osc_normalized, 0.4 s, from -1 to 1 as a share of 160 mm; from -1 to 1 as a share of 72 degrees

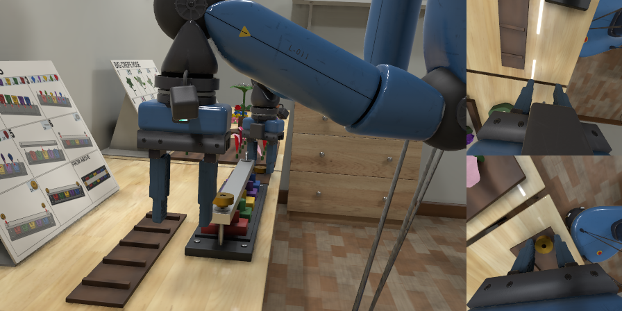R 336 -444 742, 0 0 -100, -94 34 0, 40. L 380 288 840, 0 0 -100, -100 0 0, 42. Camera 264 846 1016, 11 -98 -19, -99 -12 5

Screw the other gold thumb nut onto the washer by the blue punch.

[0.001, 0.000, 0.003, 0.000, 0.000, 0.000, 0.29, 0.000, 0.000, 0.000, 0.000, 0.000, 0.000, 0.11]
